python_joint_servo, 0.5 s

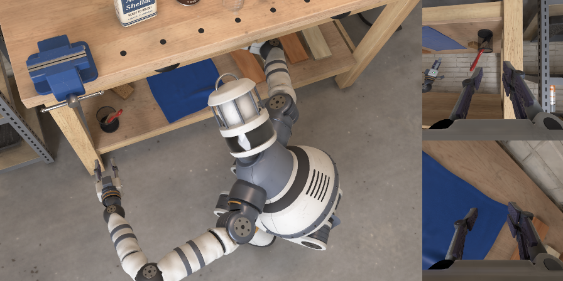R joints 104 68 122 87 55 76 24, 592 -507 117, 34 -31 -89, -15 -95 27, 60. L joints 157 59 49 103 4 -9 -93, 635 165 212, 58 -69 -43, 76 64 -1, 40. Torso joints 6. Camera 210 491 1664, 7 -37 -93, -92 -39 8
right.servo_j([1.818, 1.185, 2.136, 1.516, 0.953, 1.332, 0.423])
right.gripper.move(0.060)
left.servo_j([2.739, 1.023, 0.855, 1.798, 0.074, -0.163, -1.632])
left.gripper.move(0.040)
torso.move(0.006)

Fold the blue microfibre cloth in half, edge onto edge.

right.servo_j([1.874, 1.113, 2.160, 1.069, 1.076, 1.298, 0.601])
